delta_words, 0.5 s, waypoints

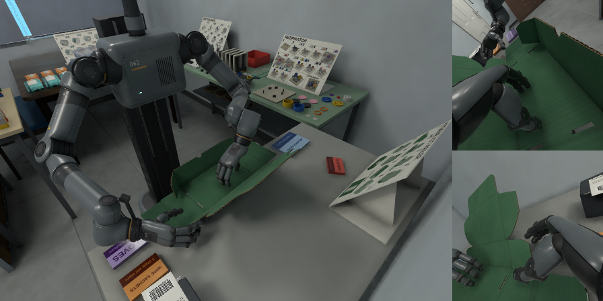R -141 608 434, 65 37 67, 73 -4 -68, 68, tips 17 4 123, 27 89 125, 6 89 125, -16 90 121. L -10 639 657, 2 100 0, 67 -1 75, 68, tips 17 -5 123, 27 -89 125, 6 -89 124, -16 -89 121. Base. Camera 1458, -2 62 78, 100 4 0

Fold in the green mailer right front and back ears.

R left 27 up 1 away 56 ccw 13 close 1t500500500i500500500r500500500 L down 12 away 4 tipaway 2 tipright 1 open 2t500500500i500500499m500494501r500500500 B500500500
